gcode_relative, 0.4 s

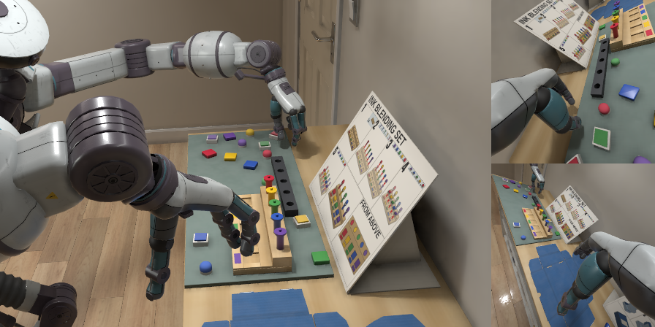R 499 -637 291, 0 0 -100, 87 50 0, 119, tips 21 -14 152, 30 130 154, 6 130 155. L 862 165 58, 2 -3 -100, -47 88 -3, 19, tips 21 -30 153, 23 -85 155, 9 -54 93. Base. Camera 443 -1235 763, 18 86 -48, 98 -22 -3

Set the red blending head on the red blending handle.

T2 G91 G1 X-4.9 Y-1.4 Z6.7 A0.0 B0.0 C1.5 S18.6
